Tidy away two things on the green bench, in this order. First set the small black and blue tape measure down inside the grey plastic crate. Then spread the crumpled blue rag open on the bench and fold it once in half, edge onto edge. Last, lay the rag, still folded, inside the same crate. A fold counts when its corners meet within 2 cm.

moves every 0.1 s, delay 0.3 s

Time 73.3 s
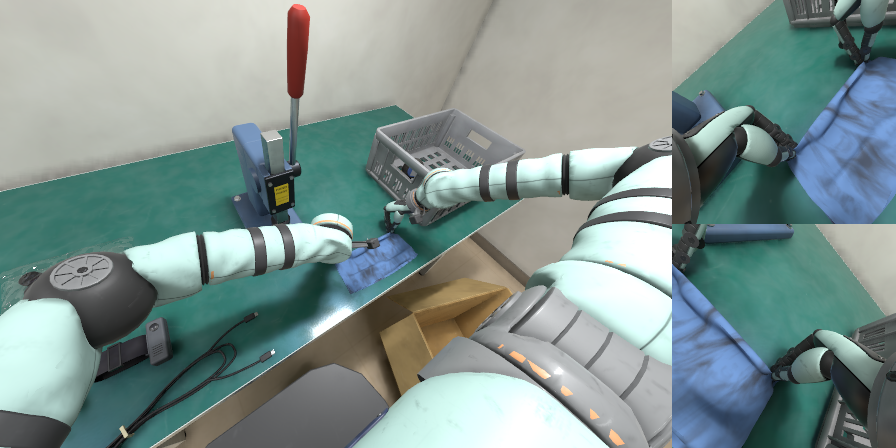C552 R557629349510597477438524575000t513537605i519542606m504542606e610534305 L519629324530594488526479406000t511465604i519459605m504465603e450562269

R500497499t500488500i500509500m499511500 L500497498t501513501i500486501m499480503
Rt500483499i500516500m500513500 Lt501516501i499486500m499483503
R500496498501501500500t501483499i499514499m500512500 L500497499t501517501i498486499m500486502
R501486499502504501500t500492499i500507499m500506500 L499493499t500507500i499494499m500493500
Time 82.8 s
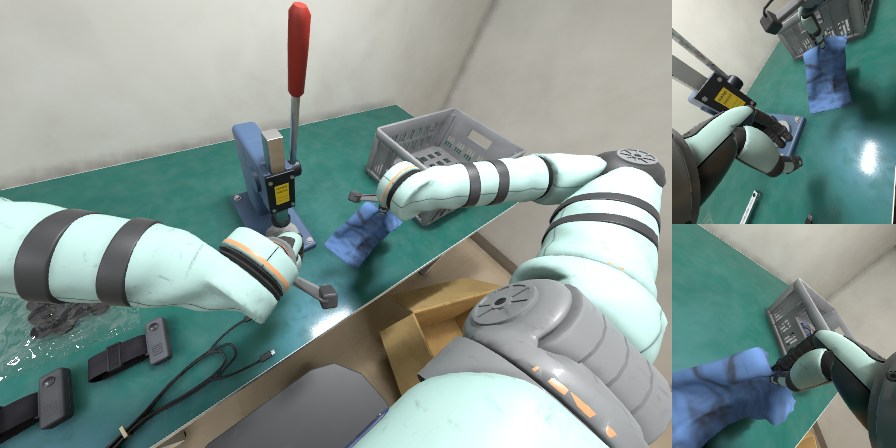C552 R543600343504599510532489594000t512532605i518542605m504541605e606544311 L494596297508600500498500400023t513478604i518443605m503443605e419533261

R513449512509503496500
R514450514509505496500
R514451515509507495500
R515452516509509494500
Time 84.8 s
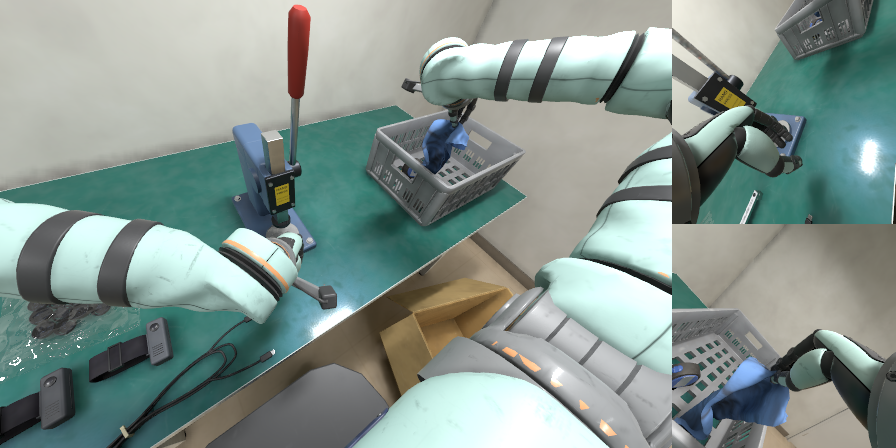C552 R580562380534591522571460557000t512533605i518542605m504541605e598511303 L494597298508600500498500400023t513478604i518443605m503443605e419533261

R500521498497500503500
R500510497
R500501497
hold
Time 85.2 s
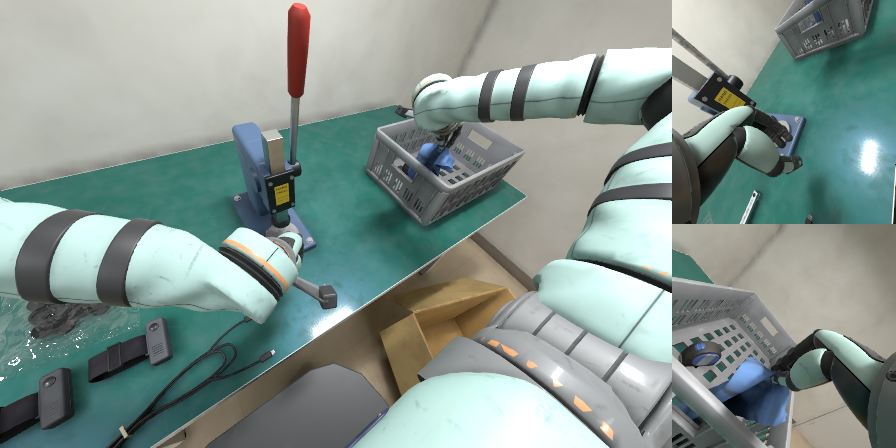C552 R580578380529594516574468559000t512533605i518542605m504541605e595513307 L494597298508600500498500400023t513478604i518443605m503443605e419533261

hold
hold
hold
hold
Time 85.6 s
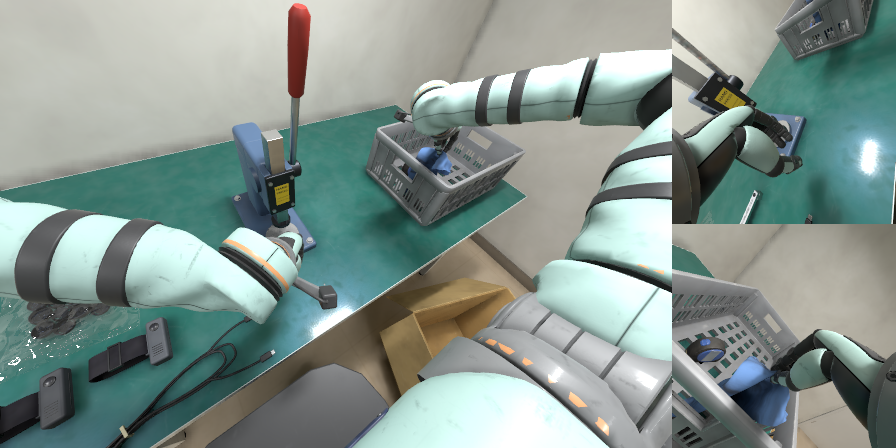C552 R580580380528595515574469559000t512533605i518542605m504541605e595513307 L494597298508600500498500400023t513478604i518443605m503443605e419533261

R501497498
hold
R500497498
hold
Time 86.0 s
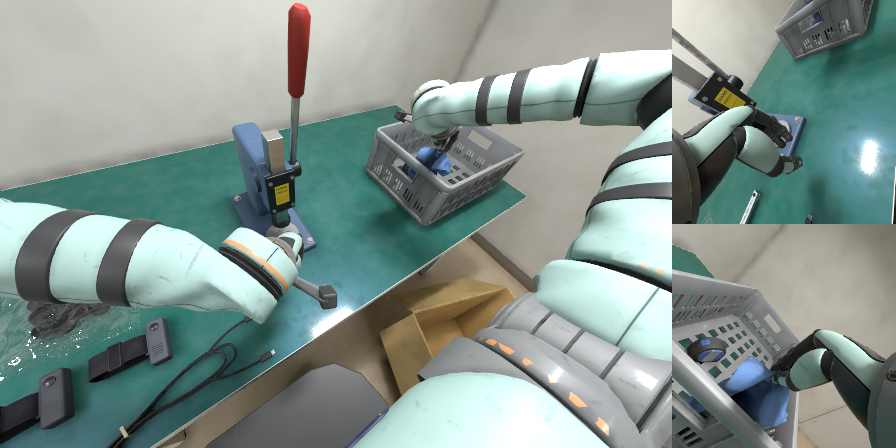C552 R580580380528595515574469559000t512533605i518542605m504541605e595513307 L494597298508600500498500400023t513478604i518443605m503443605e419533261

hold
hold
hold
hold
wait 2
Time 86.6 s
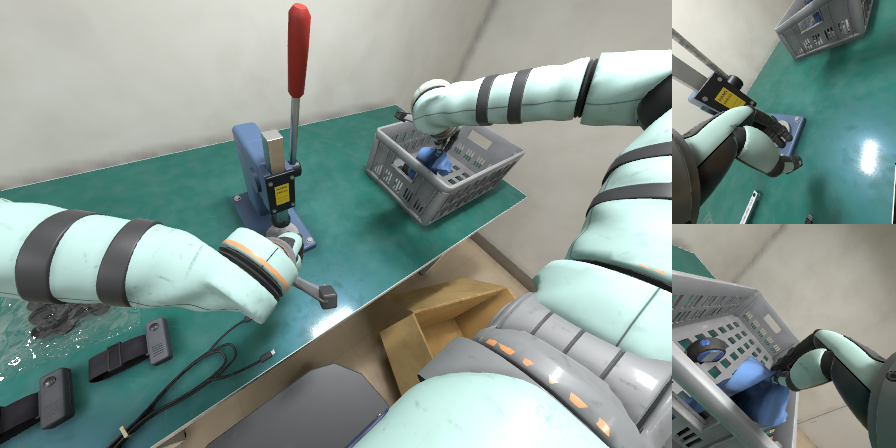C552 R580579380528595515574469559000t512533605i518542605m504541605e595513307 L494597298508600500498500400023t513478604i518443605m503443605e419533261

hold
R504504499505499506500
R508512500509497511500
R513519504508497513500e544560490
R517523507506498513500e536564489
R520525508503499511500
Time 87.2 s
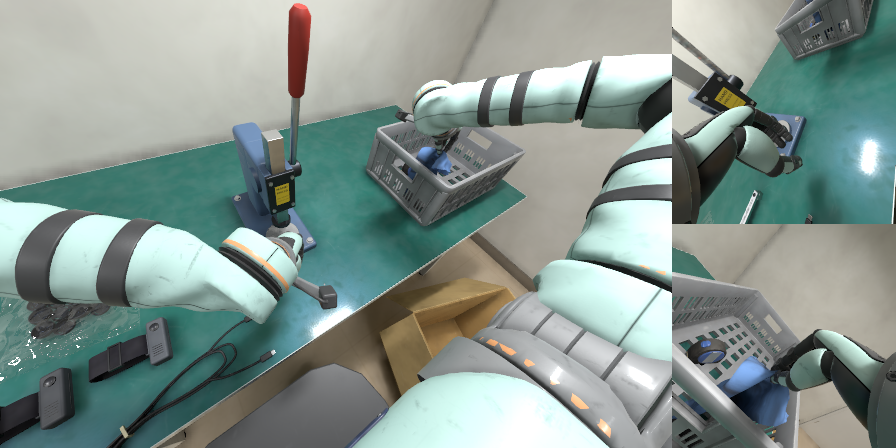C552 R580580380524595518575470559000t512533605i518542605m504541605e599516306 L494597298508600500498500400023t513478604i518443605m503443605e419533261

R520525509501499510500
R520525510500499509500
R520525511500499509500
R521524512498499507500
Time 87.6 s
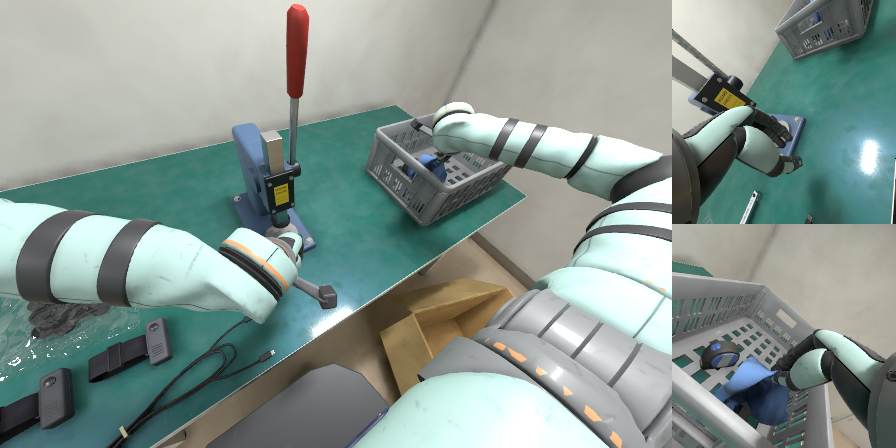C552 R586591384505596526578480559000t512533605i518542605m504541605e613540302 L494597298508600500498500400023t513478604i518443605m503443605e418534261

R522522512495499505500
R522520513492500502500
R521519513490501499500
R518515512490500498500
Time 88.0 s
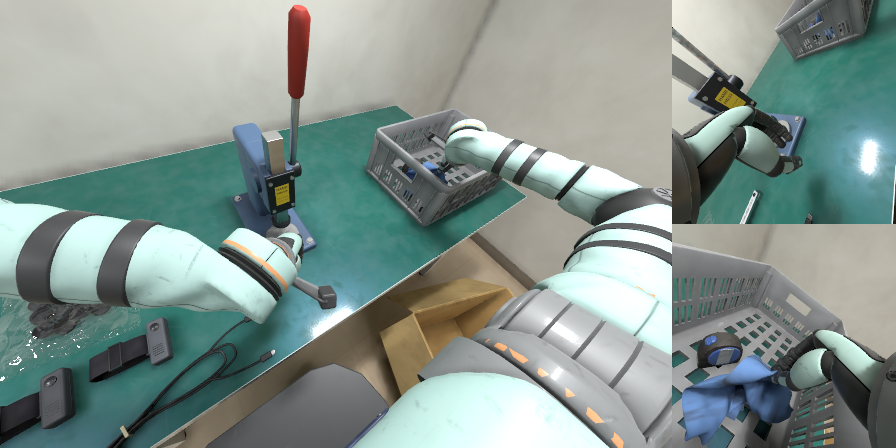C552 R594603390492597524579491561000t512533605i518542605m504541605e616551300 L494597298508600500498500400023t513478604i518443605m503443605e418534261

R514511510492500498500
R508505504496500498500
R503500500499500499500
R501497498
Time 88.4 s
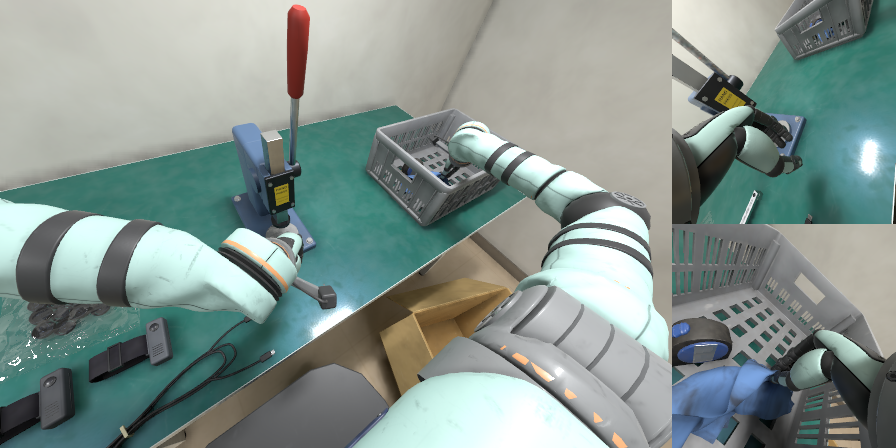C552 R604613396492599508579502561000t512533605i518542605m504541605e610559306 L494597298508600500498500400023t513478604i518443605m503443605e418534261

hold
hold
hold
hold
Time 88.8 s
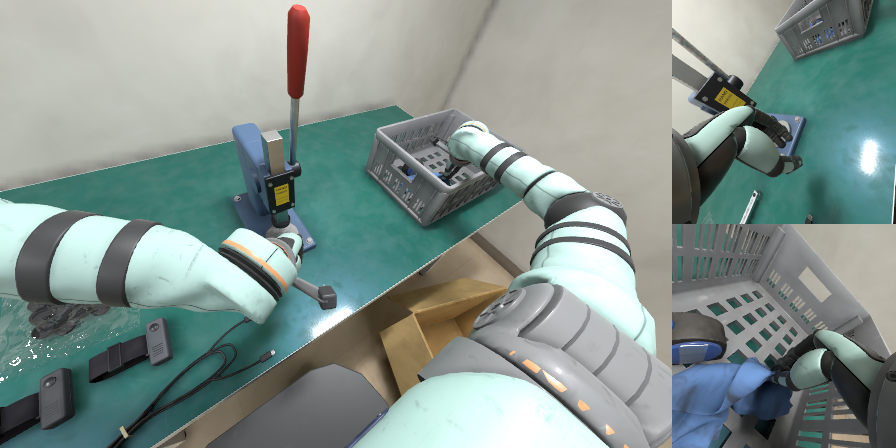C552 R605614397493600506579502561000t512533605i518542605m504541605e609560307 L494597298508600500498500400023t513478604i518443605m503443605e418533261

hold
R495488496500500499500
R489478493501500497500
R486471492501500497500
R485468492501501497500
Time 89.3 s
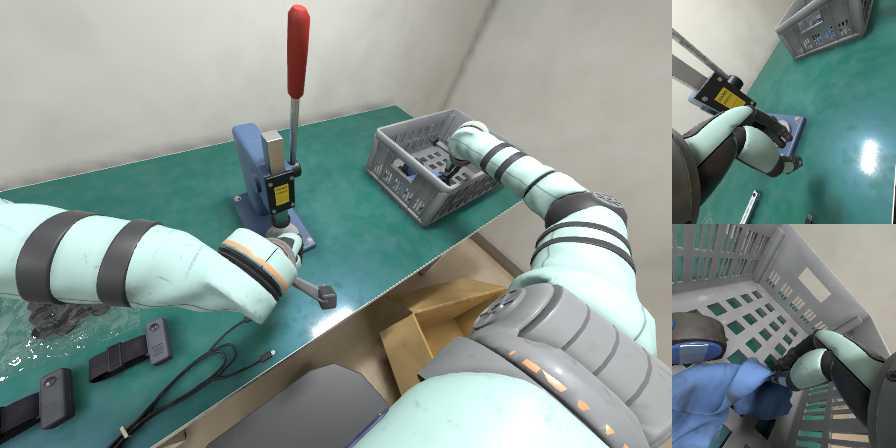C552 R605614397493600506579502561000t512533605i518542605m504541605e609560307 L494597298508600500498500400023t513478604i518443605m503443605e418534261

R486467491501501497500
R487466491501500497500
R488466491501500497500
R489466491500500497500
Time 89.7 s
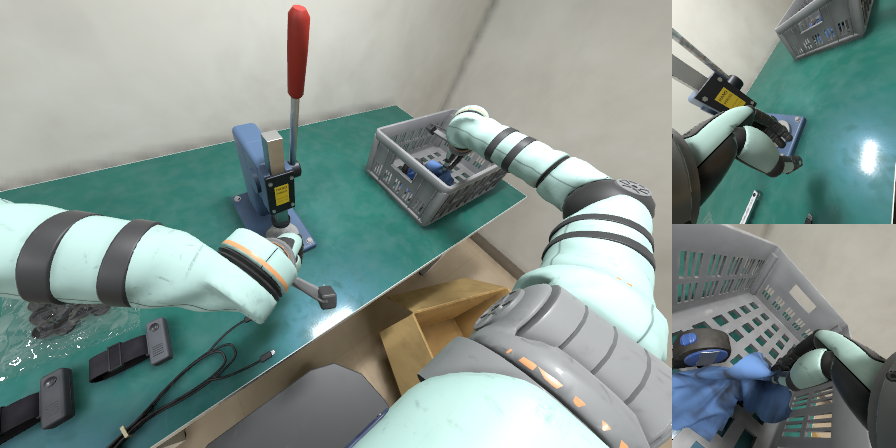C552 R599602394498600508580497561000t512533605i518542605m504541605e611553307 L494597298508600500498500400023t513478604i518443605m503443605e418534261

R489465491500500497500
R489466492500500497500
R492471493500500498500
R494478493500500498500
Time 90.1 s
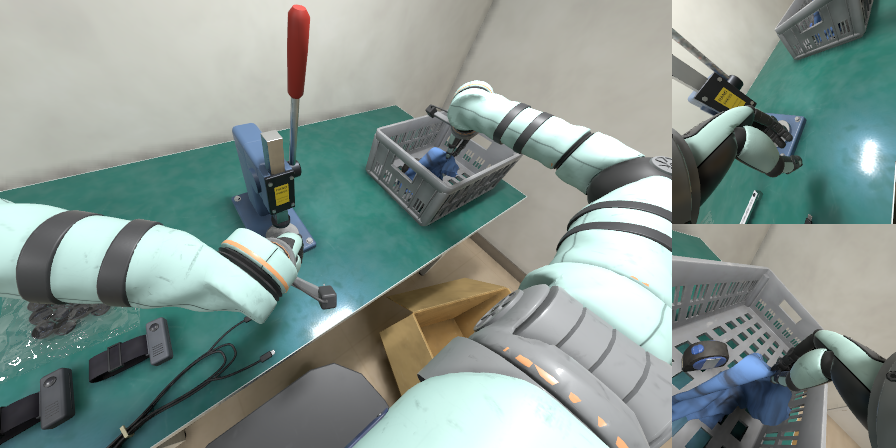C552 R594588391503600509579492561000t512533605i518542605m504541605e610542306 L494597298508600500498500400023t513478604i518443605m503443605e418534261

R497488495
R500495497
hold
hold
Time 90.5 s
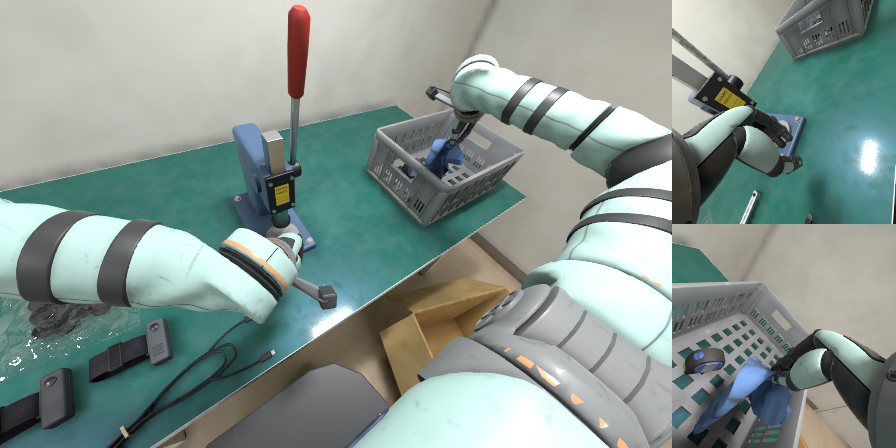C552 R590577389507599509579489561000t512533605i518542605m504541605e609534306 L494597298508600500498500400023t513478604i518443605m503443605e418534261

hold
hold
R501498496
hold
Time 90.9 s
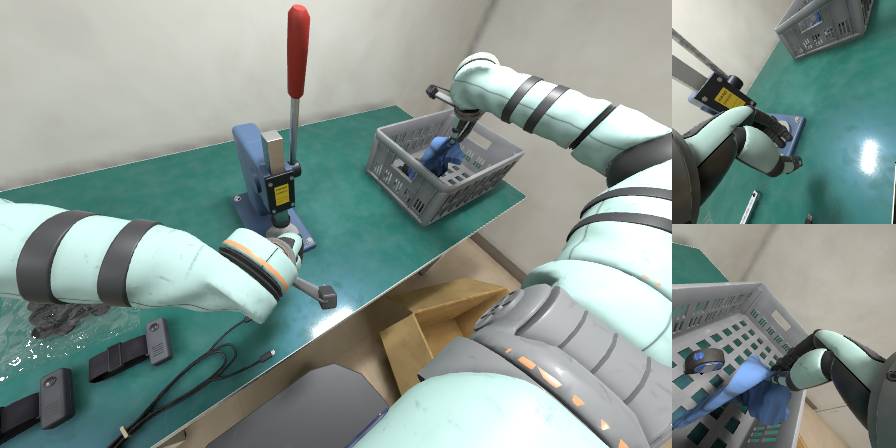C552 R590577389507599509579489561000t512533605i518542605m504541605e609534306 L494597298508600500498500400023t513478604i518443605m503443605e418534261

hold
hold
hold
hold
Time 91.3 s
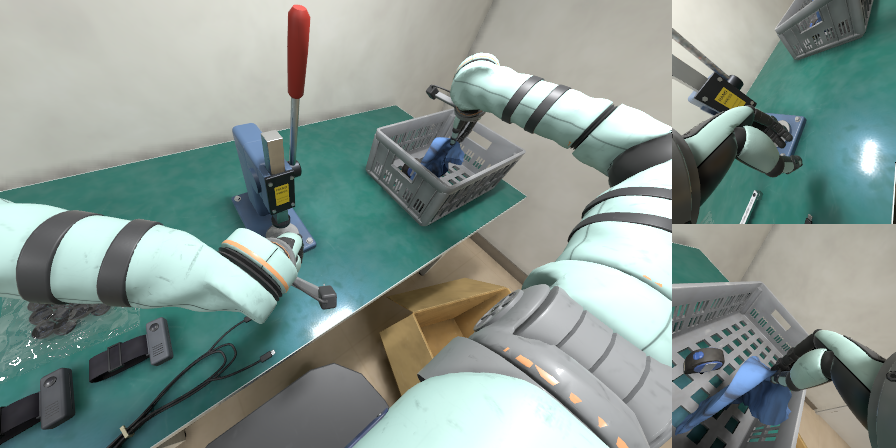C552 R590577389507599509579489561000t512533605i518542605m504541605e609534306 L494597298508600500498500400023t513478604i518443605m503443605e418534261

hold
hold
hold
hold
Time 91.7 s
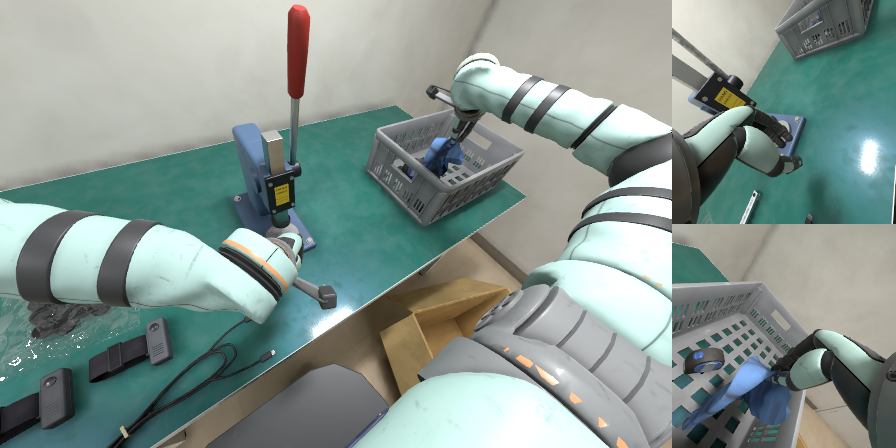C552 R590577389507599509579489561000t512533605i518542605m504541605e609534306 L494597298508600500498500400023t513478604i518443605m503443605e418534261

hold
hold
hold
hold
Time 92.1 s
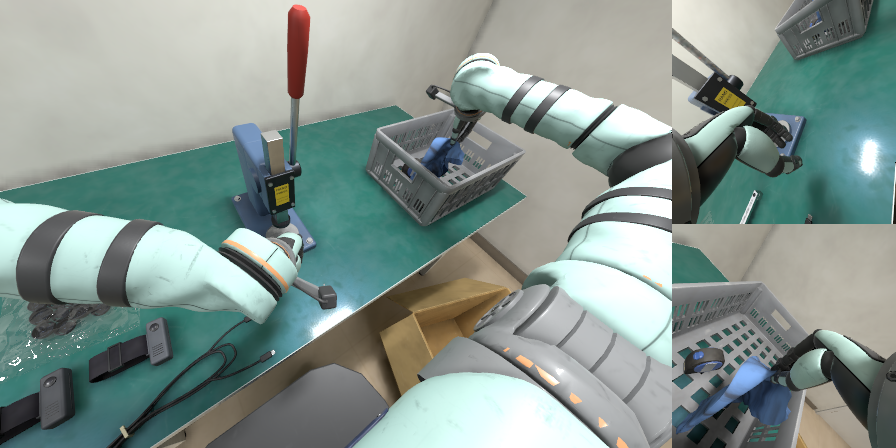C552 R590577389507599509579489561000t512533605i518542605m504541605e609534306 L494597298508600500498500400023t513478604i518443605m503443605e418534261

hold
hold
hold
hold
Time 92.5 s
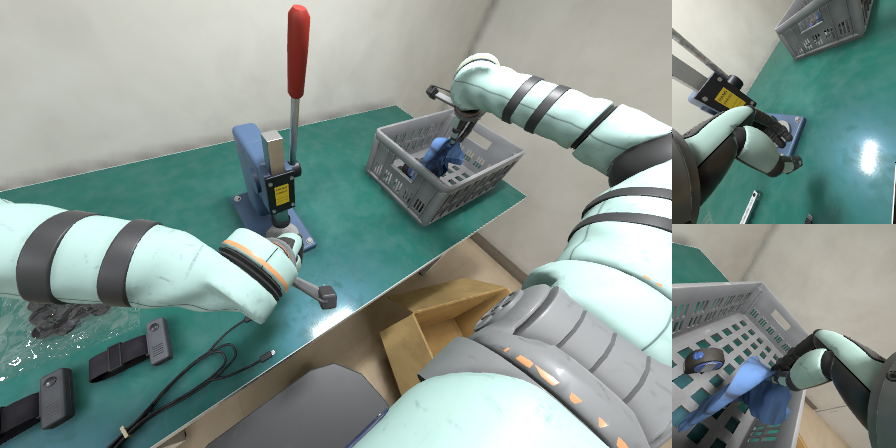C552 R590577389507599509579489561000t512533605i518542605m504541605e609534306 L494597298508600500498500400023t513478604i518443605m503443605e418534261

hold
hold
hold
hold
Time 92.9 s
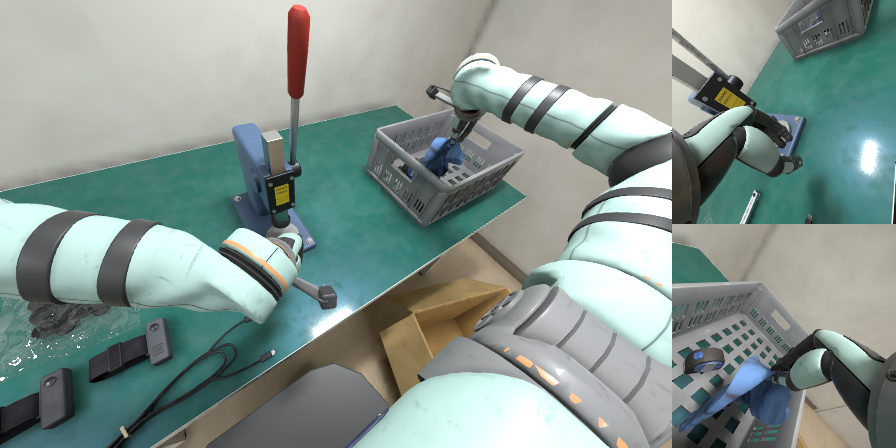C552 R590577389507599509579489561000t512533605i518542605m504541605e609534306 L494597298508600500498500400023t513478604i518443605m503443605e418534261

hold
hold
hold
hold
